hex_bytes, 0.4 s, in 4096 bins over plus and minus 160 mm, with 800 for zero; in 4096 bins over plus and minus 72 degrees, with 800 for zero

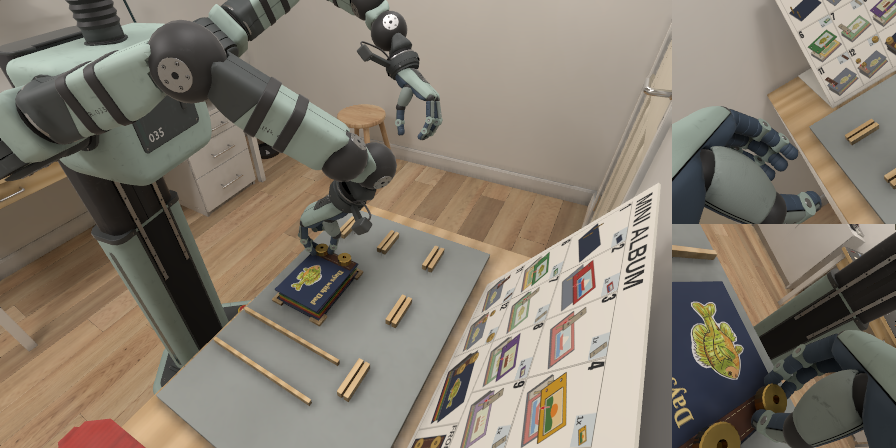R -64 479 518, 0 100 -1, -97 0 25, 18, tips 12 23 104, 20 54 105, 5 54 105, -9 34 50. L 121 341 686, -23 91 -35, -83 0 56, 30, tips 13 -18 104, 18 -61 105, 3 -61 105, -11 -61 102. Base. Camera 534, -5 63 77, 100 8 0

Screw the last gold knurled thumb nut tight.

7FD8057F37FD7F6992F4D80080080080080080080080080080080D7F38008008008008008009FE800800800800800800800800800800800800800800800
